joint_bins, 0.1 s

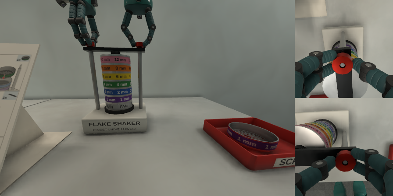R joints 148 46 -114 68 133 -87 144, 565 -103 301, 1 0 -100, -21 -98 0, 21, tips 0 -19 145, 12 18 146, -12 20 147. L joints 131 36 -80 49 107 -103 -155, 602 60 300, 0 -2 -100, 95 -32 1, 22, tips 0 20 145, 12 -18 146, -12 -20 147. Torso joints 418. Base. Head -16 14. Camera 191 -26 199, 93 -27 -25, -28 -96 0

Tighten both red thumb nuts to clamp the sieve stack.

128 128 128 127 128 127 128 51 128 127 128 128 129 128 128 129 128 128 128 128 127 128 127 128 52 128 129 128 128 127 128 128 127 128 128 128 128 128 128 128
